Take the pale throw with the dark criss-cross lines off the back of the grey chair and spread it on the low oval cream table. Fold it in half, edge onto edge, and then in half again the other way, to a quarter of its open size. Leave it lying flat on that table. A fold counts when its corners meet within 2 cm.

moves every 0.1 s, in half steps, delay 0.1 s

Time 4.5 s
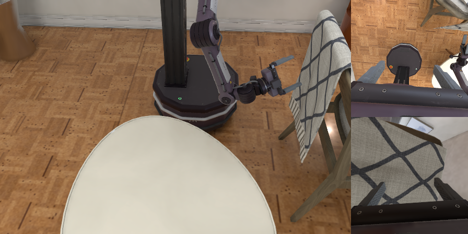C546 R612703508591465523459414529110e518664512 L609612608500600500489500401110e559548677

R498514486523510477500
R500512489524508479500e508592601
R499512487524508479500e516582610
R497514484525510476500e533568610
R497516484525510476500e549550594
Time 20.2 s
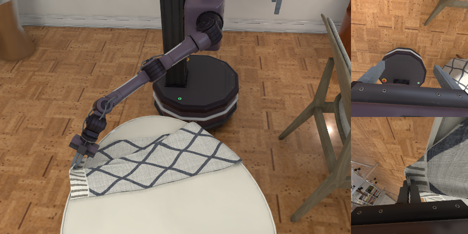C546 R380778451449571452586547477003e466723542 L609687608500600500489500401110e559623677

hold
hold
hold
R502500499
hold
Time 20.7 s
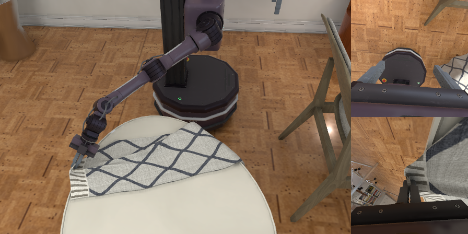C546 R381779451449571452586546477003e466723542 L609687608500600500489500401110e559623677

hold
hold
R487498505499502503500
R475496508500504504500
R470496511500506504500
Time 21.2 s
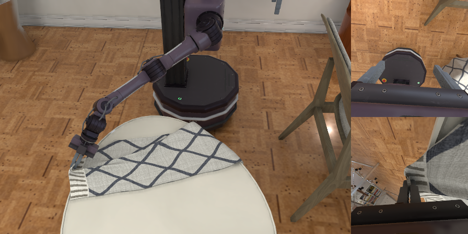C546 R378779452447571453585548476003e466722541 L609687608500600500489500401110e559623677

R470496511498506505500
R471496508499506507500e510484472
R465488509497506508500e513482464
R467492510499506507500e516480461
R485506511e511486474
